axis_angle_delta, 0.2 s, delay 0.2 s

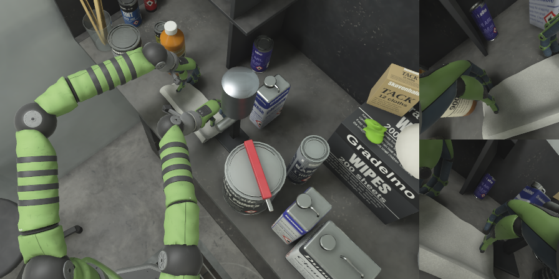R 728 344 27, 34 -7 -94, 94 0 35, 34, tips 15 17 147, 23 66 144, 6 66 144. L 725 519 28, -11 0 -99, -99 0 11, 35, tips 15 -16 147, 23 -66 144, 6 -66 144. Camera 344 -68 1182, 25 29 -92, 77 -64 0

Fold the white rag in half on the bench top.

right position: 0.1 0.0 0.1; gripper: 3.6; thumb: 0.0 -0.4 -0.1; index: 0.0 0.0 0.1; middle: 0.0 0.1 0.0
left position: 0.2 0.0 0.2; gripper: 3.7; thumb: 0.0 0.2 0.0; index: 0.0 0.0 0.0; middle: 0.0 -0.1 0.0
